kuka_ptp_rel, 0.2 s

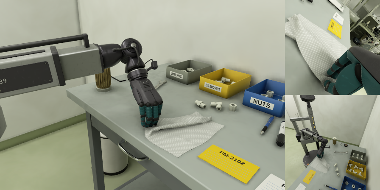R joints -28 95 94 -37 -90 81, 630 187 15, 0 0 -100, 58 -82 0, 12, tips 15 33 122, 21 59 122, 4 60 123, -13 62 119, -28 68 108. Torso joints 566. Camera 648 -445 386, -7 91 -41, 100 8 0

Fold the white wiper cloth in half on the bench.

PTP_REL {A1 0.12, A2 -0.01, A3 0.8, A4 0.01, A5 0.08, A6 -0.09}
GRIP(4.9)
SET_thumb({thumb_x -0.1, thumb_y 1.1, thumb_z 0.0})
SET_index({index_x 0.0, index_y -3.7, index_z -1.0})
SET_middle({middle_x 0.0, middle_y -3.0, middle_z 0.0})
SET_ring({ring_x 0.0, ring_y -2.4, ring_z 0.0})
SET_little({little_x -0.1, little_y -2.2, little_z 0.0})
